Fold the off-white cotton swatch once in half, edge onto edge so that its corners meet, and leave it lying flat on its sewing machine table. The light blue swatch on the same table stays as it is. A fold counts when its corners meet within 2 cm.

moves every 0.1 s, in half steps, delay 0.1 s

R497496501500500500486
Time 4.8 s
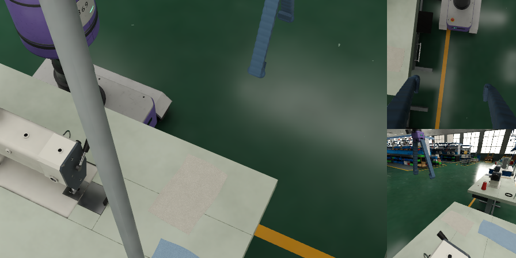C559 R549818509500600500544500590190e462666554

R483500479
R462508444500502500471
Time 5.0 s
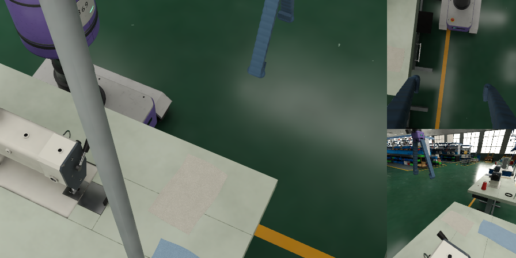C559 R549818508500600500544500590183e462666554

R445514423
R441516419500502500482
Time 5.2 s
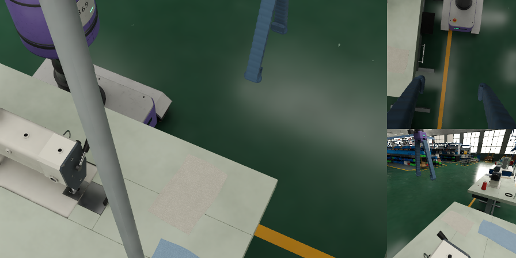C559 R544820501500600500544500590161e460666551

R443518420
R444520418498502499480
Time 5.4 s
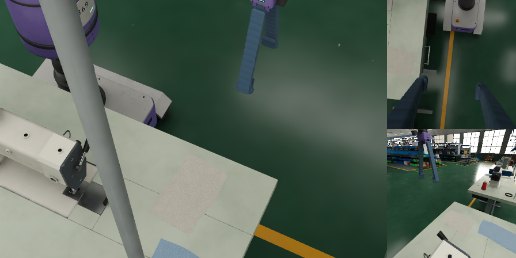C559 R538822492500600501545499589143e458667546

R445524421
R445526423497502501477
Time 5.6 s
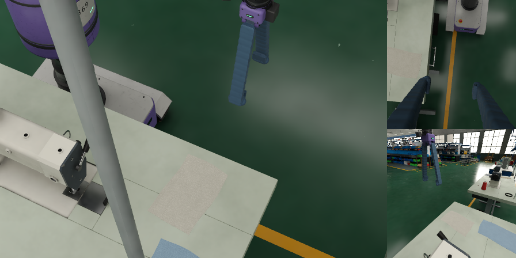C559 R532825483501600501546499589125e455668541

R445530423496504503500
R447536424497504501472
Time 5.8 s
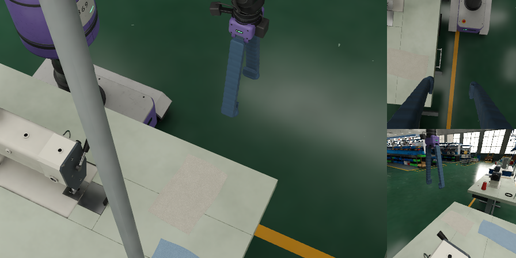C559 R526828474501600501546499589105e453669536

R448542427497502501500
R450544428497502501466
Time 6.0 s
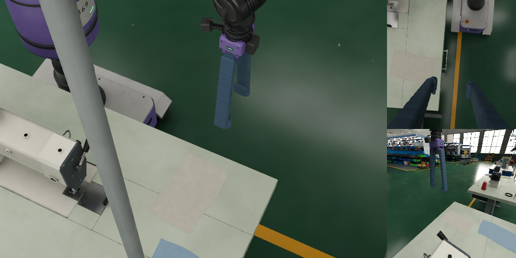C559 R520833466501600501548499588082e452671530

R452552433497504501500
R456560435497504501460
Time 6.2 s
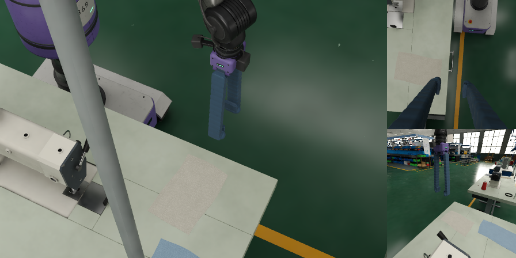C559 R515839458500600501548499588056e451675524

R460570444496504500500
R467576453496504500500
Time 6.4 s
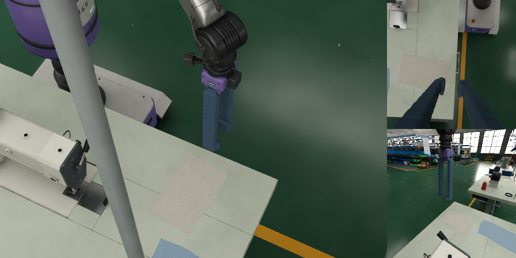C559 R511846451500600502550498587027e450679518

R475558468
R489524486
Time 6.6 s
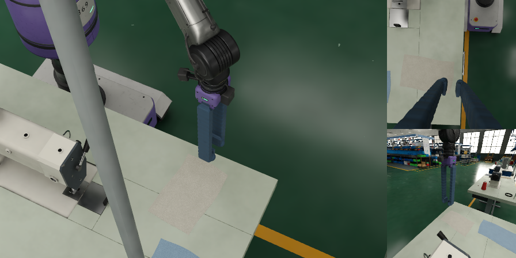C559 R507855446500600501551499586026e450684513

hold
R498494504
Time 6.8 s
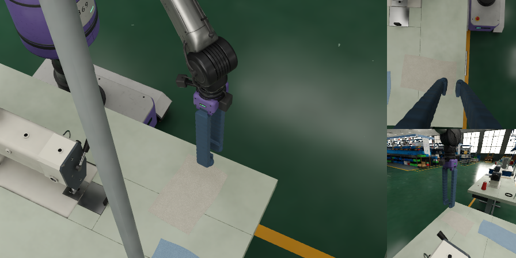C559 R507856446500600501551499586026e450686511

hold
hold
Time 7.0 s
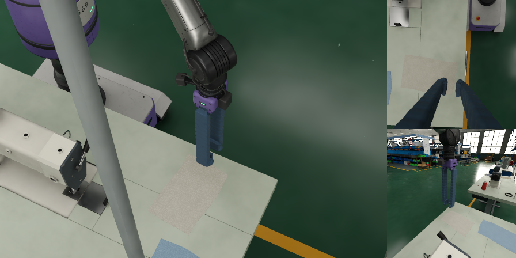C559 R506856446500600500551500586026e450685512

hold
R499492502
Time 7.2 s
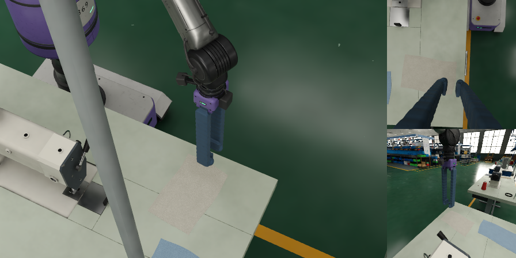C559 R507856446500600500551500586026e450685512

hold
hold
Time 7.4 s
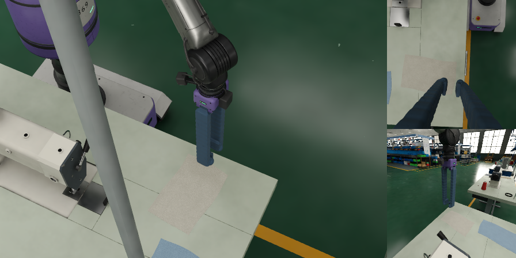C559 R507856446500600500551500586026e450685512

hold
R490530506
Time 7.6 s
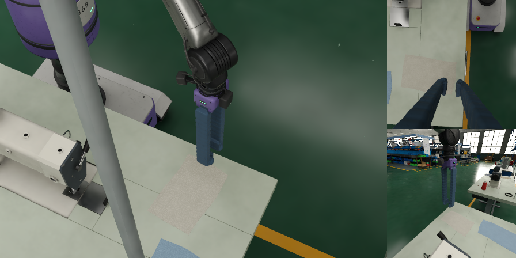C559 R507856446500600500551500586026e450685512

R484564510
R484580510500502500500
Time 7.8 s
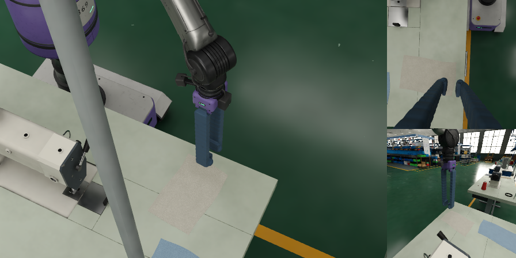C559 R505861447500600500551500586026e451685512

R488576507
R491558505
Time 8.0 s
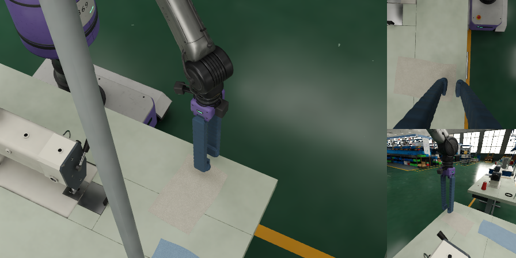C559 R504870448500600500552500586026e452689509

R497538501
R500526500
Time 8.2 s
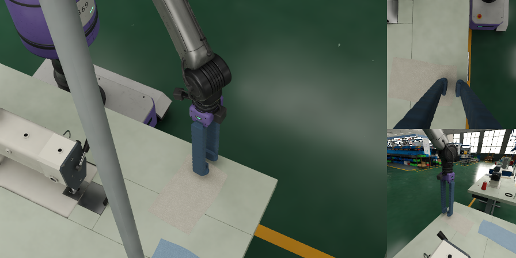C559 R504876448500600500552500586026e454693507

R499520502
R497510501
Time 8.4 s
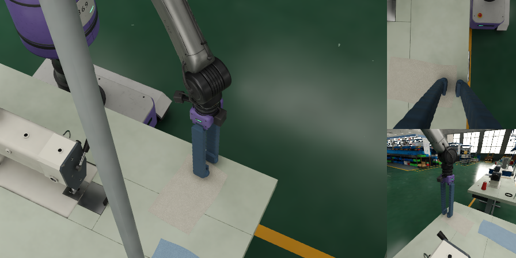C559 R504879448500600500552500586025e455695506

hold
hold
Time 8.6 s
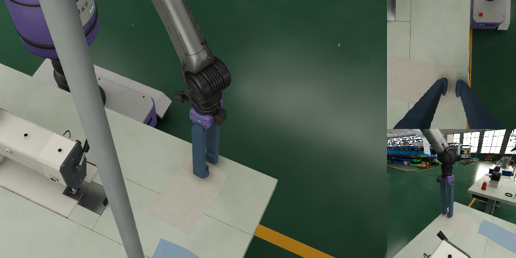C559 R504879448500600499552501586026e455695506

R497502501503500499494
R496500498503500499487
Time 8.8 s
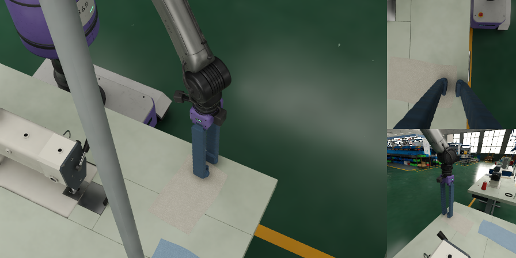C559 R504879448500600499552501586026e455695506

hold
R498500499500500500495
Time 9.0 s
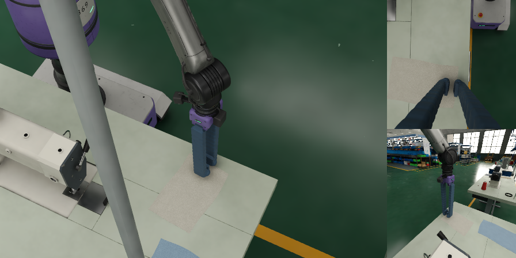C559 R503879447500600500552500586013e455695506

R498500499
R496500498501500498495
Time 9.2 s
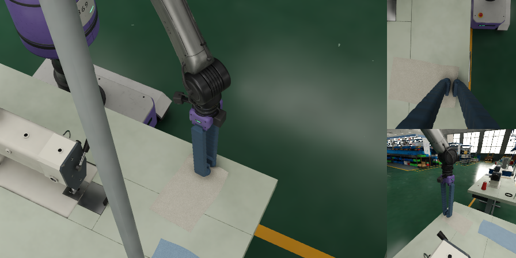C559 R503879447500600500551500586007e455696506

hold
R496500498
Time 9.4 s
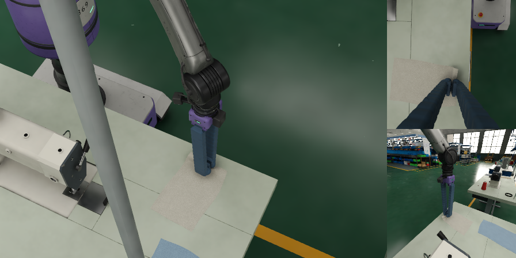C559 R503879447500600500552500586000e454695506

R498498499
hold
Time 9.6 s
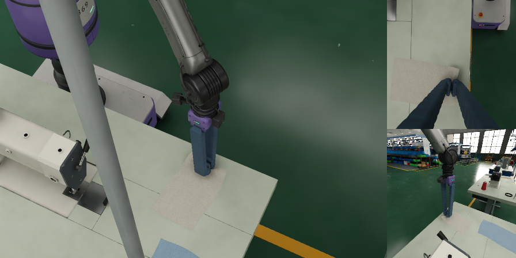C559 R503879447500600500551500586000e454695505

R498494499
R498490499
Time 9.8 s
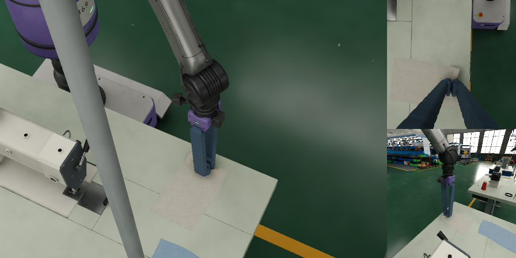C559 R503879447500600500552500586000e454695505

R496480498
R495468496503500499500
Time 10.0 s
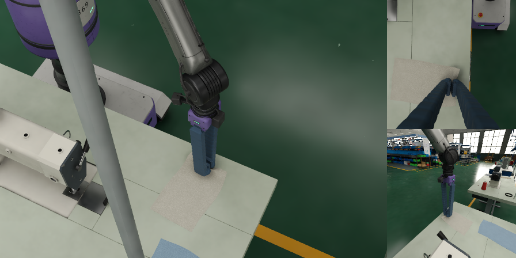C559 R503878447500600500552500586000e454695505

R493460492
R491458487503500499500
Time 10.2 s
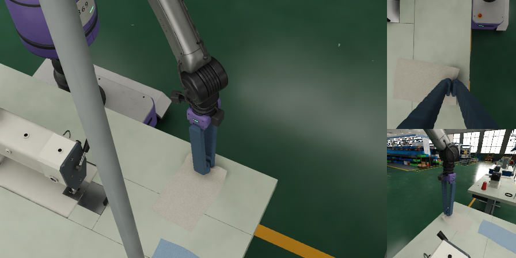C559 R503874446501600501552499586000e453694506

R488458483504500497500
R484458477504500497500
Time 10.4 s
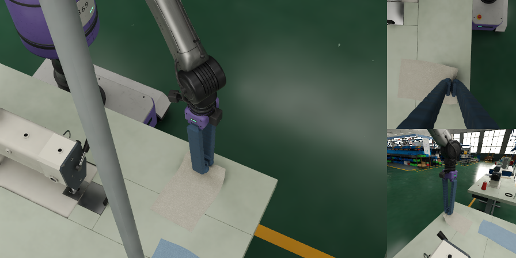C559 R502870444501600502551498586000e451692506

R478460467505500498500
R477464465505500498500
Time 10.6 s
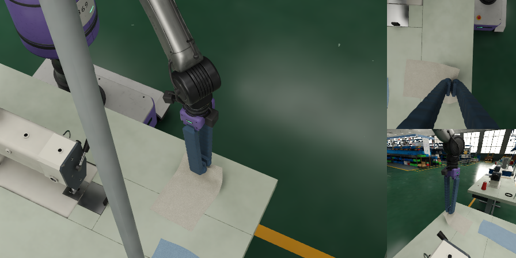C559 R500866441502600503552496586000e448690505

R484478477504500497500
R493490492
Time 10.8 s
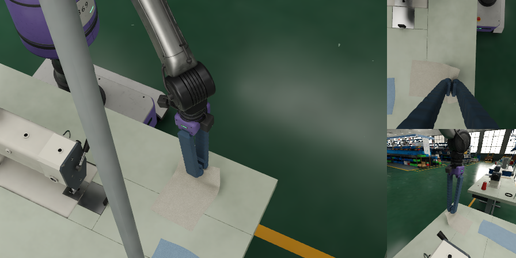C559 R497862437503600505552494585000e445690503

hold
hold
